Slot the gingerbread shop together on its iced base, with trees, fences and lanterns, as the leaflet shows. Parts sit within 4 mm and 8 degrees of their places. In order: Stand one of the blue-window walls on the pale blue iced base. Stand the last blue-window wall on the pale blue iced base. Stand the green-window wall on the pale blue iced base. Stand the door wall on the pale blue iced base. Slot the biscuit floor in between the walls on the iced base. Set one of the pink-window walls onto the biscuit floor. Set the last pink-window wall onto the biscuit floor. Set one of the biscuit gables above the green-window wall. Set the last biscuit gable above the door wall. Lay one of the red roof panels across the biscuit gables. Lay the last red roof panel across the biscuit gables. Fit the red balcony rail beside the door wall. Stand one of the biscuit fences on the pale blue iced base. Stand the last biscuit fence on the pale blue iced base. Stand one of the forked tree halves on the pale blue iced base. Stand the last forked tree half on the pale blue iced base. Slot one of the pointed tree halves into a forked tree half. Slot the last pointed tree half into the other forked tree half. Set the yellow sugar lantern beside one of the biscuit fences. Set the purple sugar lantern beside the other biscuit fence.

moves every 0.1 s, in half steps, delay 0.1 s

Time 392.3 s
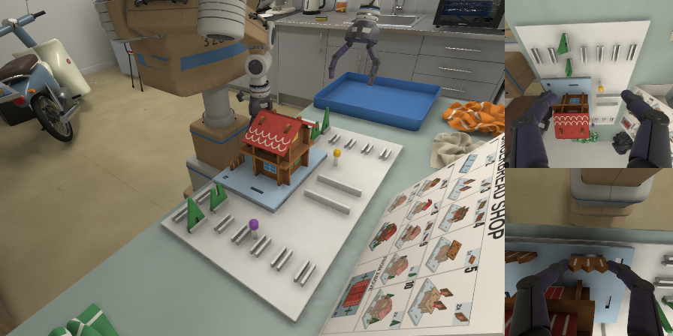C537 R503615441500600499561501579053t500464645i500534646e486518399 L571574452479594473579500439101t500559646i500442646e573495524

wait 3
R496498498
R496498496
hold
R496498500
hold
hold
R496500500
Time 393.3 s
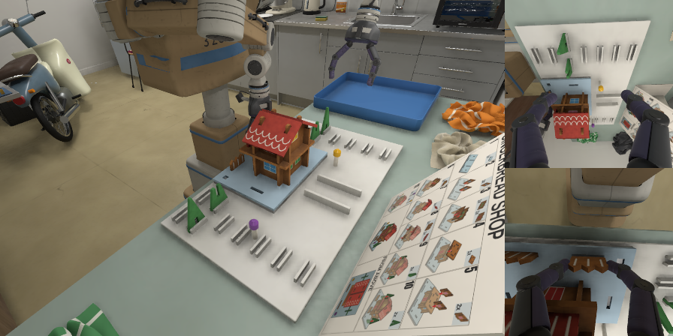C537 R502615441500600499562501579053t500464645i500534646e486518399 L571574452479594473579500439101t500559646i500442646e574495524

R496502498502500502500
R496504498
R498504498502500500500
R498502500502500500500
hold
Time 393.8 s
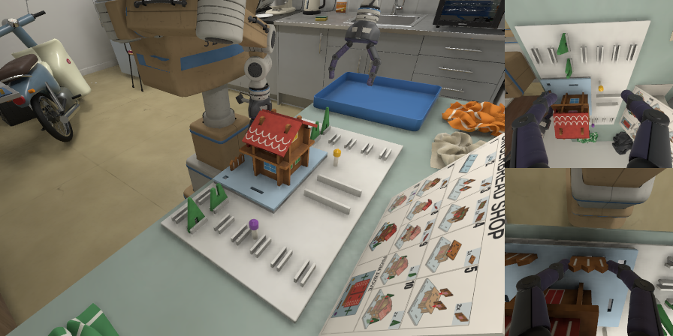C537 R502616441499600500561501579053t500464645i500534646e485519398 L571574452479594473579500439101t500559646i500442646e574495524

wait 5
R498498500
R498500500
hold
R496500500
R496500500
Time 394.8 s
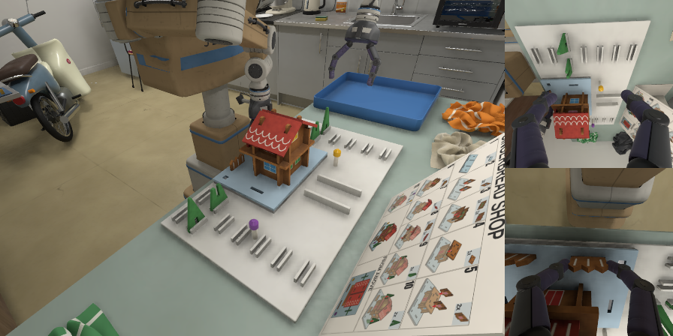C537 R502617441499600500562501579053t500464645i500534646e485520398 L571574452479594473579500439101t500559646i500442646e574495524

R498502500
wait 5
R496498500
R496500500
R496502500
R498504500
